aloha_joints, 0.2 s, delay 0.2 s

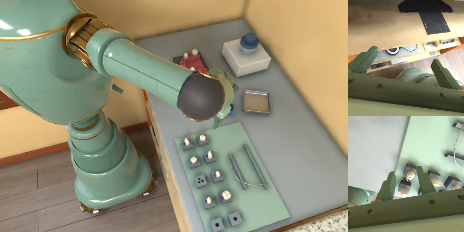R joints 17 103 -56 120 94 -57 45, 243 -481 987, 0 0 -100, -5 -100 0, 42. L joints -12 21 -36 97 -143 39 -54, 267 32 804, 32 -69 -65, -86 -50 11, 110. Torso joints 462. Base. Camera -229 -713 1787, 42 36 -83, 64 -77 -1
[-0.202, 0.364, -0.628, 1.695, -2.497, 0.677, -0.939, 1.00, 0.303, 1.790, -0.983, 2.103, 1.635, -0.988, 0.782, 0.38, 0.462, 0.000, 0.000, 0.000]

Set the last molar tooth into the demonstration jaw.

[-0.203, 0.363, -0.628, 1.695, -2.500, 0.678, -0.938, 1.00, 0.297, 1.959, -1.232, 1.991, 1.794, -0.654, 0.452, 0.38, 0.462, 0.000, 0.000, 0.000]
